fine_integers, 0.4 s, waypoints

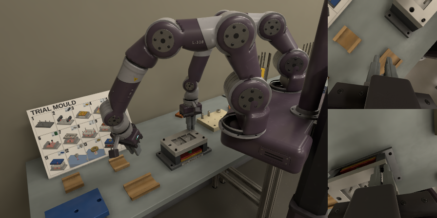R 386 0 96, -1 0 -100, -42 -91 0, 8. L 392 335 148, 12 -39 -91, -96 -30 0, 14. Base. Camera -158 729 644, 63 -64 -44, -73 -68 -5
38564,13,9550,30674,-6744,-94,835,39247,33535,14844,22930,-16892,4927,1433,0,0,0

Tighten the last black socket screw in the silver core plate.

38639,-71,9464,24730,-19339,-1,578,39276,33508,14842,22932,-16891,4919,1433,6,-7,-3
